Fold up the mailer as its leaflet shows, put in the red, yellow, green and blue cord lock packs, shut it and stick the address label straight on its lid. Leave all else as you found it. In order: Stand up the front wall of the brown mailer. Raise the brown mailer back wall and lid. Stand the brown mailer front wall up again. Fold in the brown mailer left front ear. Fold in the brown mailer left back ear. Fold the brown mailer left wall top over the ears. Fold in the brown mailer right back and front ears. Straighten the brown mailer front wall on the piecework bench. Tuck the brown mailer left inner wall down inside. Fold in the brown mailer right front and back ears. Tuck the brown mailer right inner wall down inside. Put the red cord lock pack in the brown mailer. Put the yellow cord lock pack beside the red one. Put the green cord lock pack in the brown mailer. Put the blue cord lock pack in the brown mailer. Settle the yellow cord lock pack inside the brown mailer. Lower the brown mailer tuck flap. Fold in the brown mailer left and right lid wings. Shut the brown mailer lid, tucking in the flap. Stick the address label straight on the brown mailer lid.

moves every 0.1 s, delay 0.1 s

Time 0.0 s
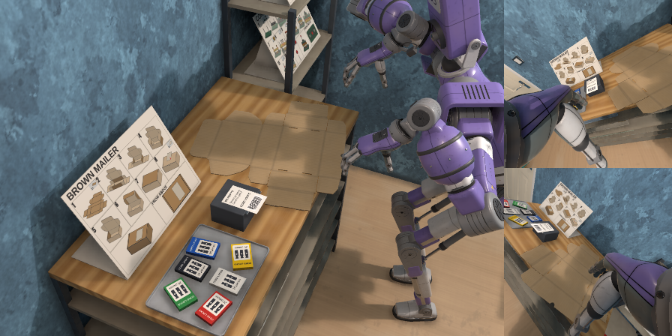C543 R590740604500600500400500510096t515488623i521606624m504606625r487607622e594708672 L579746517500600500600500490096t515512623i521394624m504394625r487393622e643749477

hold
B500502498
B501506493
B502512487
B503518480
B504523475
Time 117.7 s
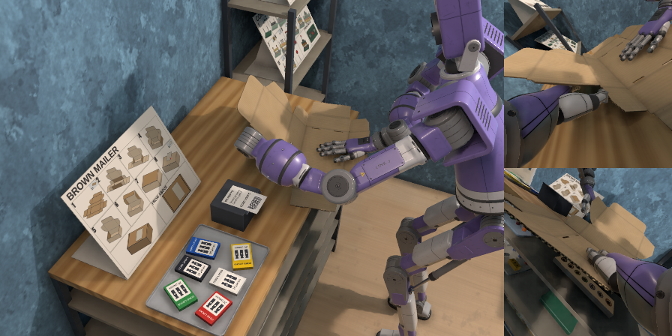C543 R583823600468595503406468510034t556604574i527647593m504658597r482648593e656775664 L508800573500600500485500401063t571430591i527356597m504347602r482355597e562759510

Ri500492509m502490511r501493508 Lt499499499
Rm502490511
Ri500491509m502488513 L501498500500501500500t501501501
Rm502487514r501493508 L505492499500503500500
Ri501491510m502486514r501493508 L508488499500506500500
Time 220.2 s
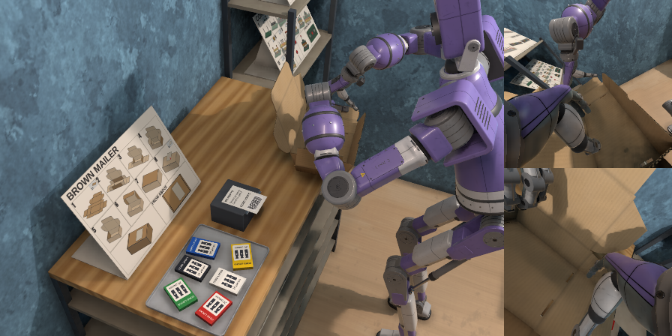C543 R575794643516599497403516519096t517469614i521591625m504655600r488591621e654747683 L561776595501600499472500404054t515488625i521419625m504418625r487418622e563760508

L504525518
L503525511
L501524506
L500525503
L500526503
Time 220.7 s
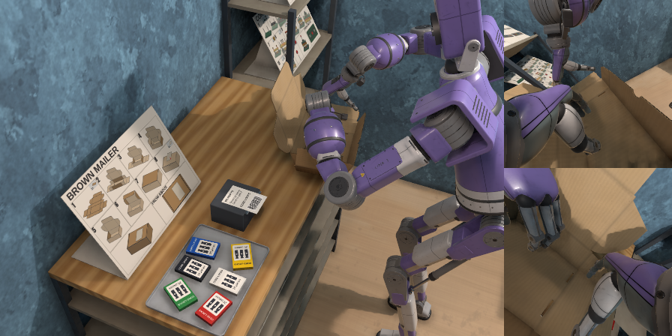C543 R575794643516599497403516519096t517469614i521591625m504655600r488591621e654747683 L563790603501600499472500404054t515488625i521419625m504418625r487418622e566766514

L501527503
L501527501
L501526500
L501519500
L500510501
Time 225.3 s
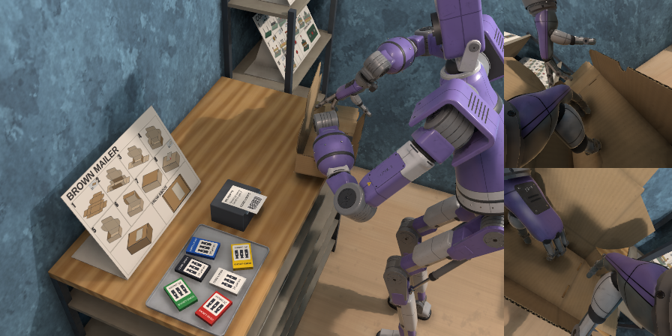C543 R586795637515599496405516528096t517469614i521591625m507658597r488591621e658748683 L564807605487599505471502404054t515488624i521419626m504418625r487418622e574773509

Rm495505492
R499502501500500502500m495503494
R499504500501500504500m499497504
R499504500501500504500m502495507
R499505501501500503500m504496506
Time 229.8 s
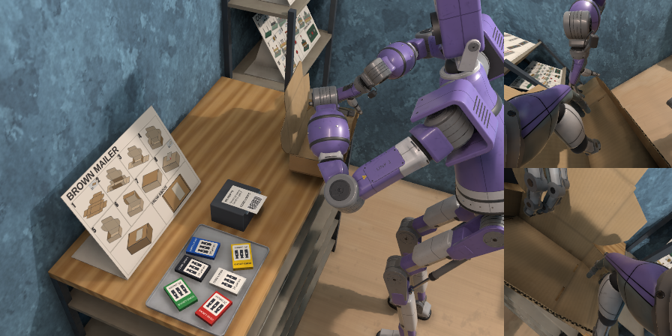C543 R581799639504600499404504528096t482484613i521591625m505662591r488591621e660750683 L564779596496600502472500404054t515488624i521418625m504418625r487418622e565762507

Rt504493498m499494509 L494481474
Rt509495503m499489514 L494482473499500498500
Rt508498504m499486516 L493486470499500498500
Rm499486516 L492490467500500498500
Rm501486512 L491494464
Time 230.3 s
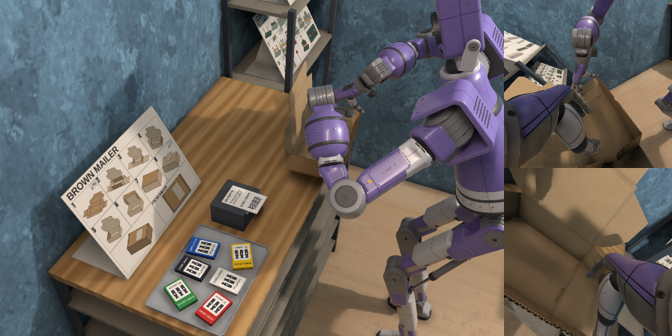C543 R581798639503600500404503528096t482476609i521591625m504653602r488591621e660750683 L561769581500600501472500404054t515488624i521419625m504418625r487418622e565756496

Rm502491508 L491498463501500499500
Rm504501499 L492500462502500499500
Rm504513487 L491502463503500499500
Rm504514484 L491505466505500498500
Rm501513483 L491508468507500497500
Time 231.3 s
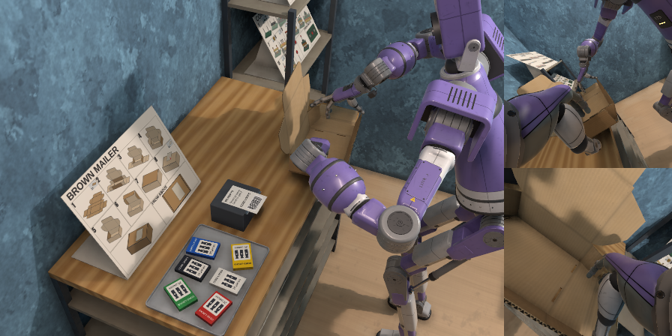C543 R581798639503600499404503528096t483475609i521591625m505656599r488591621e660750683 L553774546508596527473528408054t515488624i521419625m504418625r487418622e588745461

Rm498489511 L498521496511500497500
Rm500493508 L499516499508500498500
Rm502498503 L500509500504500499500
Rm505504497
Rm506511488
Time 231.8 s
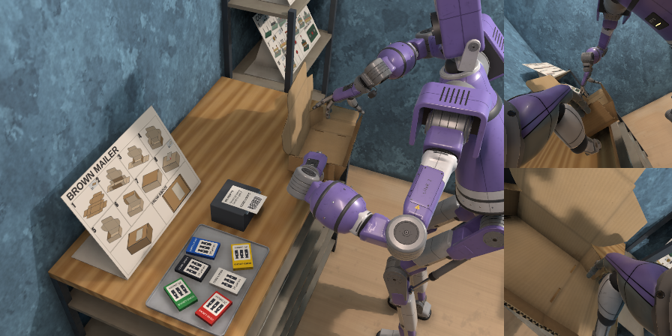C543 R581798639503600499404503529096t483475609i521591625m503647609r488591621e660750683 L552782545512590541475543413054t515488624i521419625m504418625r487418622e595753461

Rm506511487
Rm503505492
Rm498502497
Rm496497504
Rm496496505
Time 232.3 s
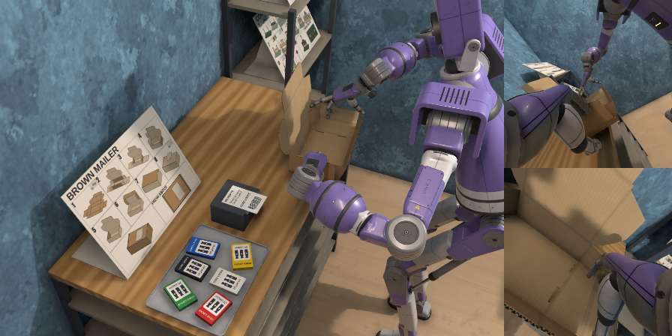C543 R581799639504600499404504528096t483475609i521591625m507658596r488591621e660750682 L552782545512590541475543413054t515488624i521419625m504419625r487418622e595753461

Rm498495506
R498496501m498494507 L500500499
R495491503m498494507 L500500496
R495487502m499498503 L499500495
R498484500m501502498 L498499495
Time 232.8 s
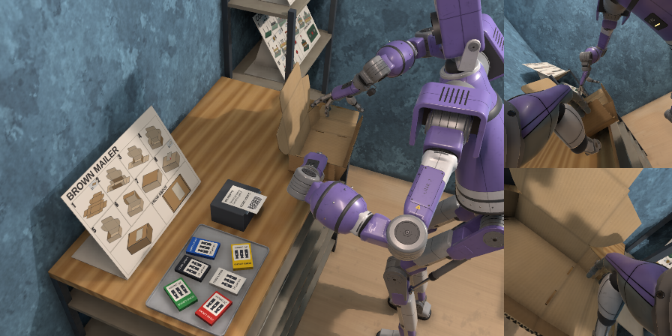C543 R580797639504600499404504528096t483475609i521591625m503650605r488591621e659749683 L552782544512590541475543413054t515488624i521419625m504418625r487418622e595752461

R503482496m501503496 L498500495
R508480494 L499501495
R511480491500500501500m501502498 L500500496
R513482487500500501500
R511487486501500502500
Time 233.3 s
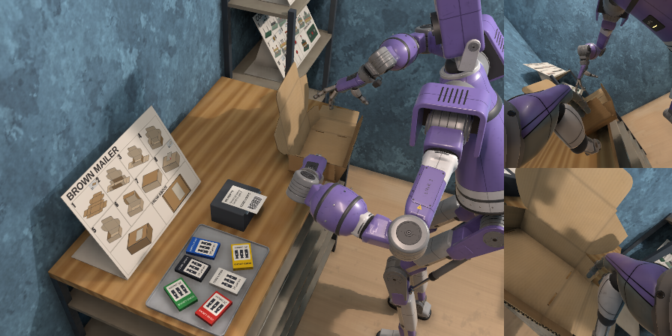C543 R583787637503600499404503528096t483475609i521591625m504653602r488591621e658746684 L551781541512590541475543413054t515488624i521419625m504418625r487418622e596752460

R505494491
R501499496
hold
hold
R500500500
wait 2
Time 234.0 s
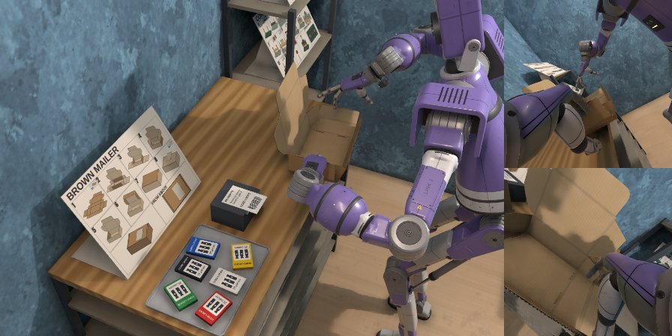C543 R585783633501600500404501528096t483475609i521591625m505654602r488591621e657747683 L551781541512590541475543413054t515488624i521419625m504418625r487418622e596752460

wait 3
Rt505501503i500503501m500496504
Rt515505508i500508500m499484513r500504501
Rt519510511i500511500m499470520r500508501
Rt521511510i500510499m500467517r500512500
Rt517508506i500506499m500471509r500510499 L500500499
Rt511503503m500483503r500507499
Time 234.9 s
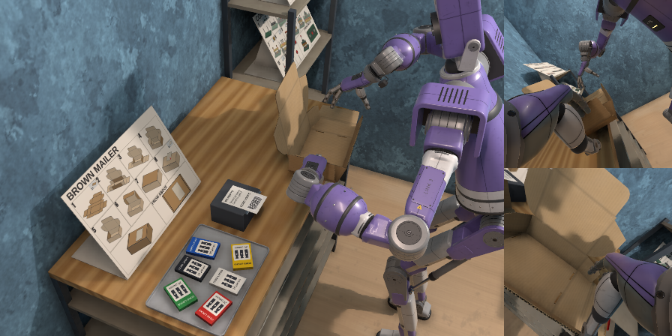C543 R585783633501600500404501528096t504484620i521604625m504624622r488600622e657747683 L551781541512590541475543413054t515488624i521419625m504418625r487418622e596752460

hold
hold
R497500491499501499500m500499500
R494501483499502497500e474508492
R492501480499502497500
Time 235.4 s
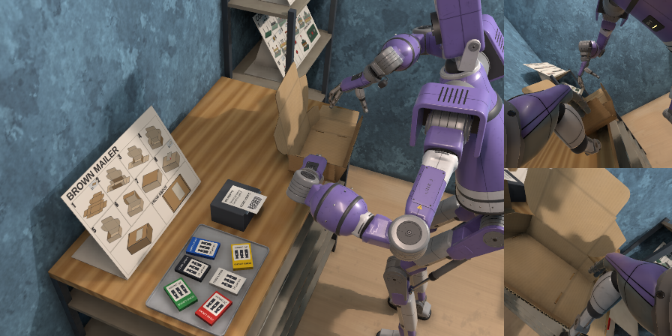C543 R585783631502600499404502529096t515488623i521606624m504607625r488607622e655748683 L552781541512590541475543413054t515488624i521419625m504418625r487418622e596752460

R492501480499502497500
R493502480499502497500
R494502481499501497500
R496502481
R497502481499501499500
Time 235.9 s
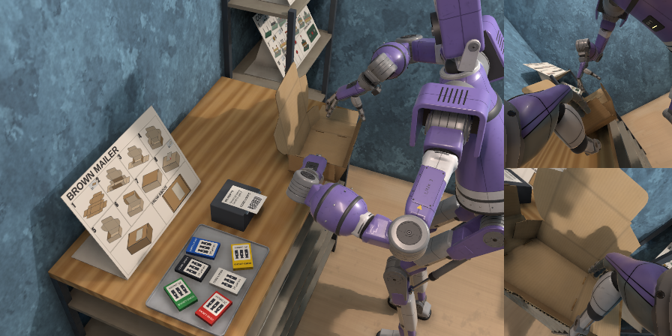C543 R581784620508600497406508532096t515488623i521606624m504606625r488607622e640753676 L551781541512590541475543413054t515488624i521419625m504418625r487418622e596752460

R498503480
R498505480500500499500
R499507482
R500509485e491505491
R502513489500500501500
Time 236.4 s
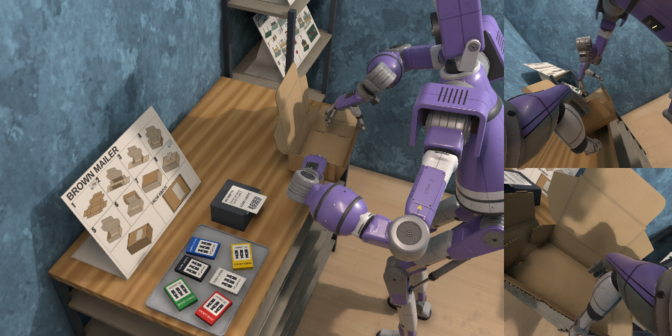C543 R580786610509600497406510533096t515488623i521606624m504606625r488607622e631758668 L551781541512590541475543413054t515488624i521419625m504418625r487418622e596752460

R504517492501500502500
R506520494501500503500
R506520495501499503500
R504513498
R501504500500500501500
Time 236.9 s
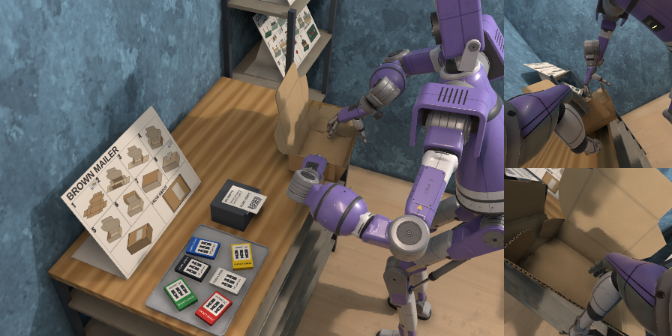C543 R582796605506600498406506533096t515488623i521606624m504606625r488607622e633763666 L551781541512590541475543413054t515488624i521419625m504418625r487418622e596752460

hold
hold
Rt500508502i500498501m500497500r500497500
Rt500510501i499496501m500495500r500495500
Ri500495501m500495500r500495500
Rt500505500i500497500m500495500r500495500
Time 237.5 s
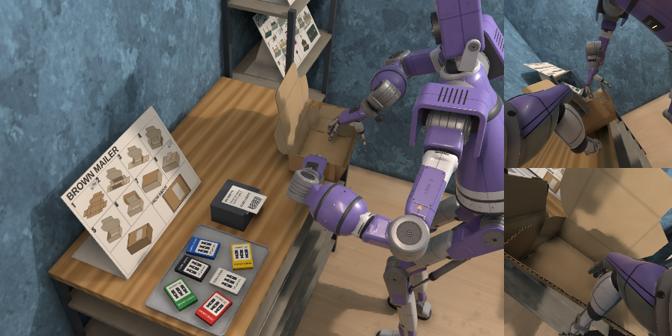C543 R583797605505600498406505533094t515494624i521602625m504604625r488603622e634763666 L551781541512590541475543413054t515488624i521419625m504418625r487418622e596752460

Rt500506500i500501499m500495500r500495500
Rt500506500m500495500r500495500
Rt500506500i500504498m500495500r500495500
Rt500506500m500495500r500495500
Rt500506500i500505498m500495500r500495500
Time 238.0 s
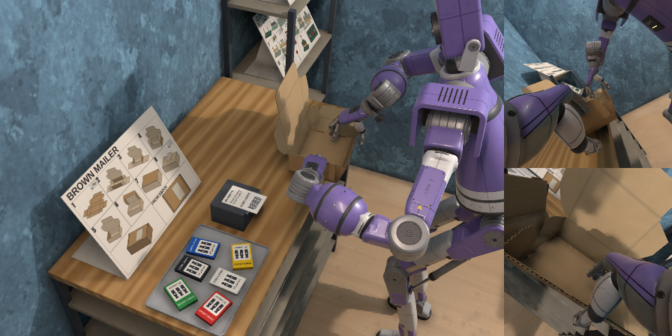C543 R583797605505600498406505533078t515503624i521595627m504596625r488596621e634763666 L551781541512590541475543413054t515488624i521419625m504418625r487418622e596752460

Rt500505500i500508498m500495500r500495500
Rt500505500m500495500r500495500
Rt500504500m500495500r500495500
Rt500504500m500495500r500495500
Rt500503500i500501500m500495500r500495500
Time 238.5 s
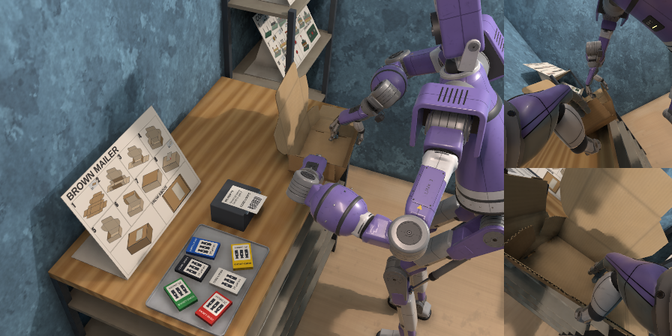C543 R583797605505600498406505533068t515512624i521603625m504587625r488587621e634763666 L551781541512590541475543413054t515488624i521419625m504418625r487418622e596752460

Rt500503500m500495500r500495500
Rt500503500m500495500r500495500
Rm500495500r500495500
Rt500502500m500495500r500495500
Rt500502500m500495500r500495500
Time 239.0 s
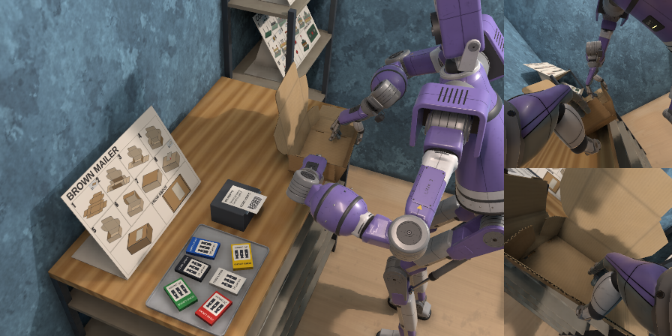C543 R583797605505600498406505533060t515516624i521602625m504579625r488579621e634763666 L551781541512590541475543413054t515488624i521419625m504418625r487418622e596752460

Rt500503500m500495500r500495500
Rm500495500r500495500
Rt500503500m500495500r500495500
Rm500495500r500495500
Rt500503500m500495500r500495500
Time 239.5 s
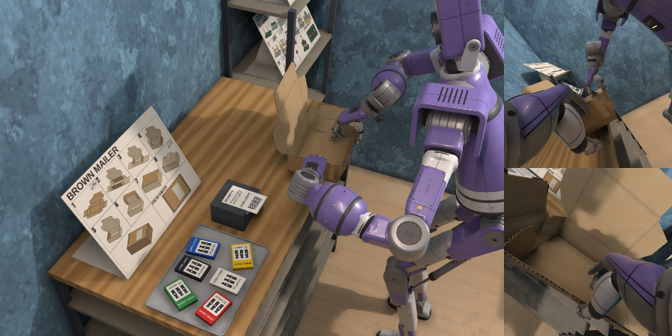C543 R583797605505600498406505533053t515518624i521602625m504571625r488571621e634763666 L551781541512590541475543413054t515488624i521419625m504418625r487418622e596752460

Rt500503500m500495500r500495500
Rt500503500m500495500r500495500
Rt500503500m500495500r500495500
Rt500504500m500495500r500495500
Rm500495500r500495500
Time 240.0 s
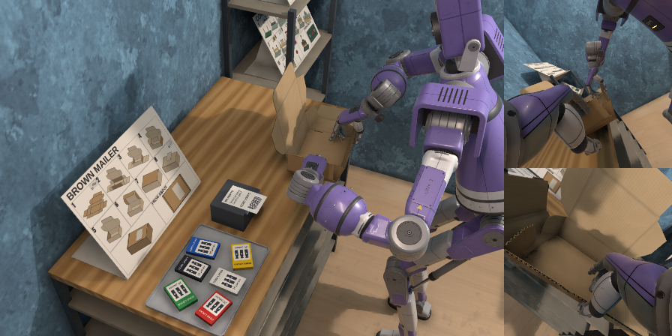C543 R583797605505600498406505533046t515522624i521602625m504563625r488563622e634763666 L551781541512590541475543413054t515488624i521419625m504418625r487418622e596752460

Rt500504500m500495500r500495500
Rt500504500m500495500r500495500
Rt500504500m500495500r500495500
Rt500504500m500495500r500495500
Rt500505500m500495500r500496500
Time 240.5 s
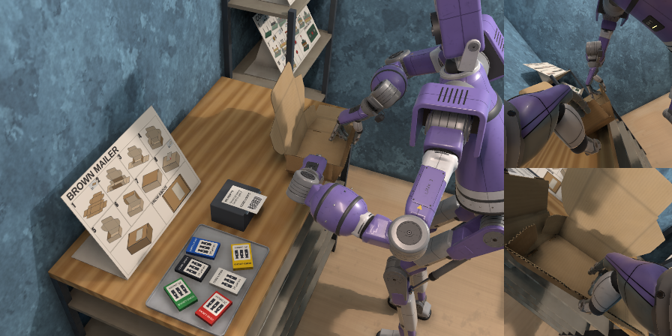C543 R583797605505600498406505533037t515527625i521602625m504555625r488555622e634763666 L551781541512590541475543413054t515488624i521419625m504418625r487418622e596752460

Rt500505500
Rt500503499i500499500m500499499r499509501
Rt502514495i500492502m500497498r500521500
Rt503529488i500482503m500491496r500517500
Rt505536481i500478502m501488493
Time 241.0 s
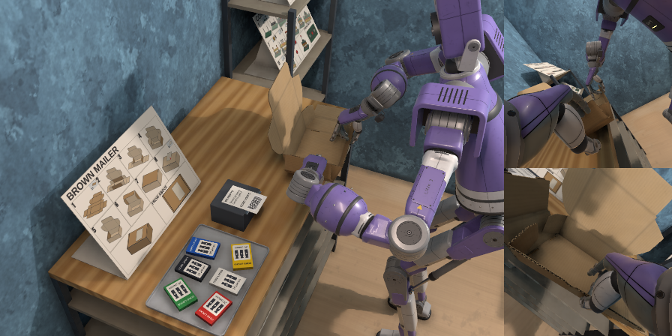C543 R583797605505600498406505533025t515534624i521597627m504550625r487562622e634763666 L551781541512590541475543413054t515488624i521419625m504418625r487418622e596752460

Rt504532484m501485492
Rt505527485i500494499m503483490
Rt503535486i500489493m504478489r500495500
Ri500490493m501477488r500489500
Rt495529488i501485492m501482490r500486499
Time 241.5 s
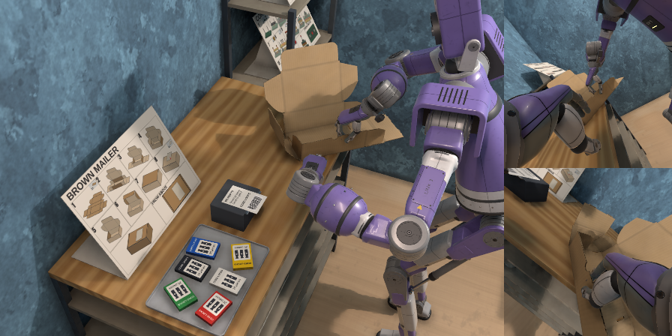C543 R583797605505600499406505532000t521549619i520572629m505550625r488570622e634763666 L551781541512590541475543413054t515488624i521419625m504418625r487418622e596752460

Rt492525487r500489499
Rt496521484i501487497m500496496r500495500
Rt493506493i501493498m500507499r500506501
Rt490472505i501503500m499527504r500515501
Rt489449508i502510501m499540505r499525500
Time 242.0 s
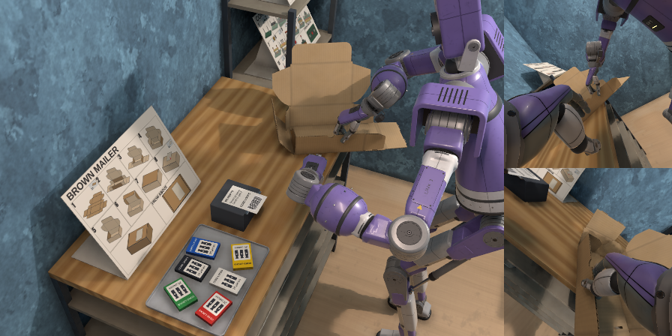C543 R583797605505600499406505533000t526562617i518575625m503544622r487557622e634763666 L551781541512590541475543413054t515488624i521419625m504418625r487418622e596752460

Rt490451506i502513501m501533502r500518500
Rt495466500i502509500m501517499r501512499
Rt499488499i501502500r501507499
Rt500498500
Ri500499500
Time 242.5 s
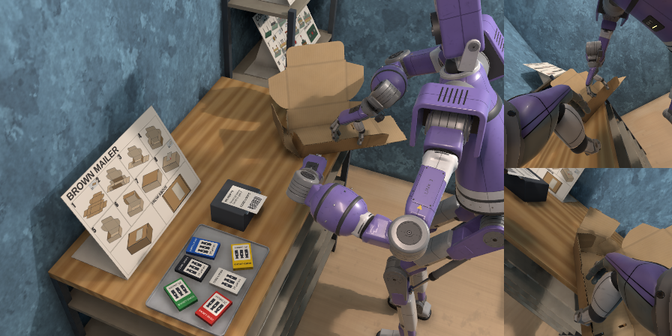C543 R583797605505600498406505533064t515506624i521586626m504585626r488583622e634763666 L551781541512590541475543413054t515488624i521419625m504418625r487418622e596752460

hold
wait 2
Lt500506501i500492499m500497500
Lt499522499i500476495m500484498r500491499
Lt499536492i500465489m500471494r500474495
Lt498537484i500463483m500464488r500463489
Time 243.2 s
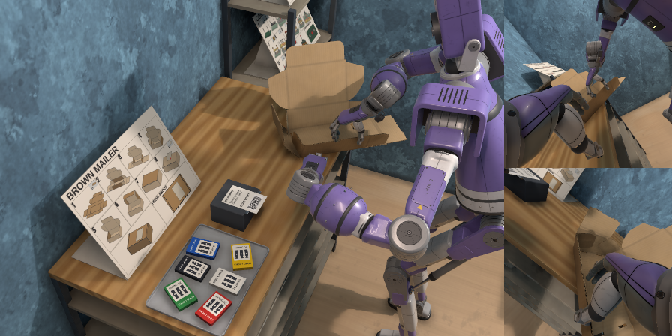C543 R583797605505600498406505533063t515508625i521585626m504585626r488586622e634763666 L551781541512590541475543413083t514503624i521401623m504408624r487412621e596752460

Lt499526484i500476486m500469486r501467487
Lt501513489r501480490
Li500496498m500491494r500489493
hold
R500498500 Lt501496504i500503503m500503503r500503503
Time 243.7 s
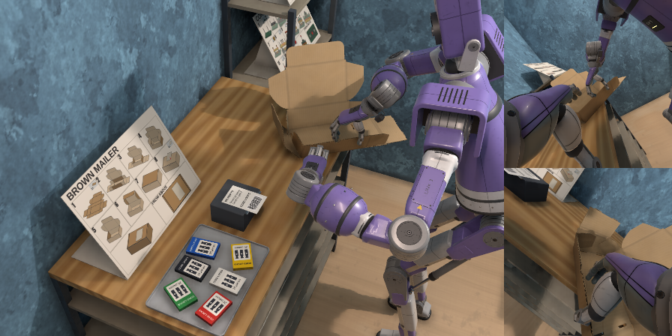C543 R583797605505600498406505533063t515508625i521585626m504585626r488586622e634763666 L551781541512590541475543413096t514536607i521370607m504370608r488371606e596752460

R500491500 Lt501490508i500509507m500509508r500510508
R500482501 Lt500488509i500513510m500512510r500512509
R500478501 Lt500493506i500501501m500500499r500504503
R500480501e491490502 Lt500492504i500505502m500502499r500502501
R500486505500496499500 Lt500503497i500504503m500504503r500502502
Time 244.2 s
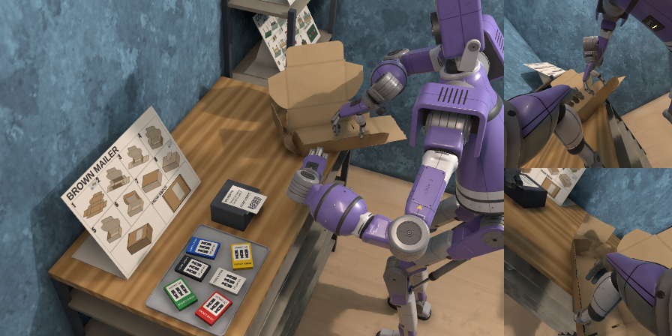C543 R583789605505600498406505533063t515508625i521585626m504585626r488586622e631762666 L551781541512590541475543413096t515524617i521379614m504378614r488381614e596752460

R499491509500491499500 L500500503500501500500t500503498i500503503m500503504
R500494510499489499500 L503500517497504501500t500501499i500502502m500503503
R501495511499488500500 L505499531495507503500t500497502m500502501
R503497512500487500500 L505499537494509503500t500491504i500507503m500504502
R505498513500485501500 L506499538494509503500t500500501i500501501m500501501
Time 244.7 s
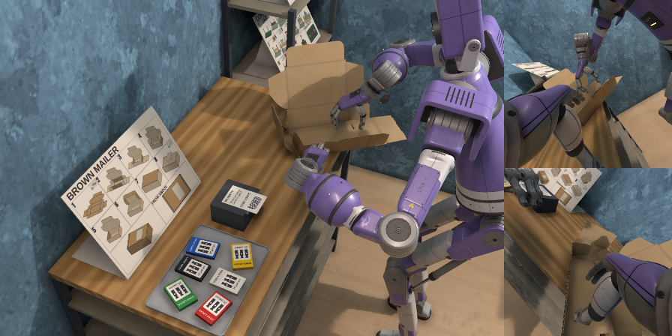C543 R583785609506600499402506517063t515508625i521585626m504585626r488586622e635755672 L553781548513592536469539413096t515524616i521383618m504382618r488383616e591753464

R506498513499484502500 L506499537494509503500t500496502i500502501m500501501
R508499514499483502500 L506500537494509504500t500503499i500497499m500499500
R509499515500482502500 L506501538495508504500
R509499515500482502500 L506501538495509503500
R510499515499483502500 L506501537494509503500
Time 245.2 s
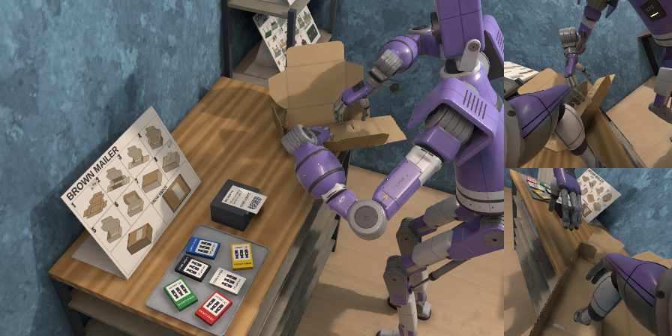C543 R587784618503600501402503482063t515508625i521585626m504585626r488586622e652747682 L556782570512597522450525417096t515522618i521384618m504383620r488383616e576760482

R512499516499483502500 L505501538495509503500
R514499518499484501500 L504501538496508503500
R515499519500485500500 L502501537496508504500
R517500521500485500500 L502502537497509504500
R518501523499485500500 L502502538497509503500
